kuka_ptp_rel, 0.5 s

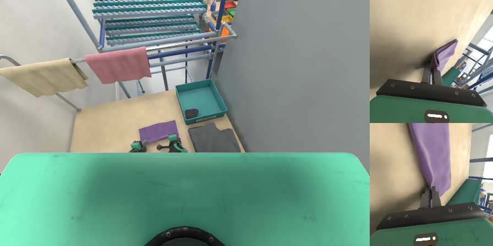R joints -6 -3 -46 86 -40 -45 -42, 442 89 20, 72 19 -67, 64 17 75, 5. L joints 0 53 -64 105 -45 -37 25, 398 269 19, 77 -19 -62, 64 17 75, 5. Torso joints 859. Base. Head 0 62. Camera 117 2 830, 47 0 -88, 0 -100 0

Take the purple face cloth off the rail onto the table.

R: PTP_REL {A1 0.24, A2 0.02, A3 0.00, A4 0.49, A5 0.46, A6 -0.43, A7 -0.51}
R: GRIP(18.3)
L: PTP_REL {A1 0.50, A2 0.38, A3 -0.08, A4 0.60, A5 1.21, A6 -0.19, A7 -0.78}
L: GRIP(18.2)
